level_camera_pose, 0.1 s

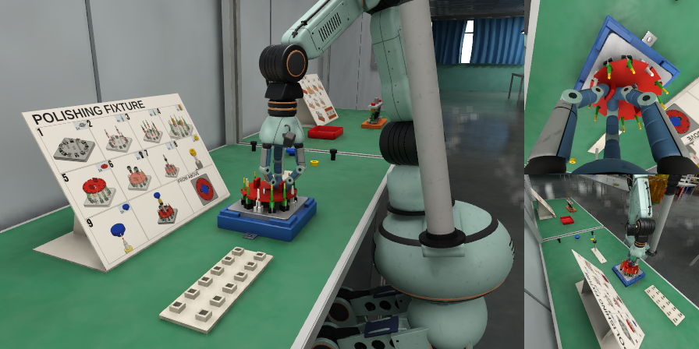R 39 258 791, -1 100 -1, -92 -1 40, 3, tips 0 -13 147, 4 6 144, -7 6 144. Base. Camera 347, 0 29 96, 100 0 0
R510564448499600499408499540003t500500500i500500500m500500500 B500500500

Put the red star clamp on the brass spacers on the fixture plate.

R510564448499600499408499540001t500517490i486489489m515489489
